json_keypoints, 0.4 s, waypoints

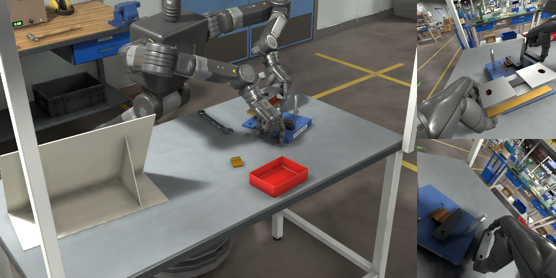R 568 -118 34, 0 0 -100, 100 1 0, 51, tips 15 2 125, 14 90 126, 6 45 63, -10 43 56, -22 42 50. L 440 130 39, 0 -42 -91, -100 0 0, 32, tips 16 -13 124, 14 -76 125, 6 -45 63, -10 -44 56, -22 -42 51. Base. Camera 1408 -1533 909, -54 69 -47, 80 60 -4
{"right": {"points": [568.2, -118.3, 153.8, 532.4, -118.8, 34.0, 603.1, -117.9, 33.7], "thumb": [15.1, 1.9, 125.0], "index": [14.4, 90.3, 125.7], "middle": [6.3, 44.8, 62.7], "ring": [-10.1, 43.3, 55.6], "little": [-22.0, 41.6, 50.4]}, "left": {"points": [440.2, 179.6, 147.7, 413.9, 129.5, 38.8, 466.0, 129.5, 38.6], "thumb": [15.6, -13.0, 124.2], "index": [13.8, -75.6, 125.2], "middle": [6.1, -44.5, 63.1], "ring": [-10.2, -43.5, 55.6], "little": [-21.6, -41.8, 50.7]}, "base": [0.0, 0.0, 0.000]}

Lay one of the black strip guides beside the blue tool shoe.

{"right": {"points": [566.8, -117.8, 139.4, 538.9, -118.3, 19.5, 594.4, -117.6, 19.4], "thumb": [16.2, 32.9, 123.0], "index": [16.8, 60.1, 122.8], "middle": [6.3, 44.8, 62.6], "ring": [-10.2, 43.5, 55.5], "little": [-21.4, 41.1, 50.8]}, "left": {"points": [439.6, 179.6, 149.2, 420.7, 129.6, 40.2, 457.9, 129.5, 40.2], "thumb": [17.4, -26.7, 122.5], "index": [15.5, -63.7, 123.4], "middle": [6.1, -44.6, 63.1], "ring": [-10.2, -43.7, 55.5], "little": [-21.2, -41.0, 51.5]}, "base": [0.0, -0.1, 0.000]}
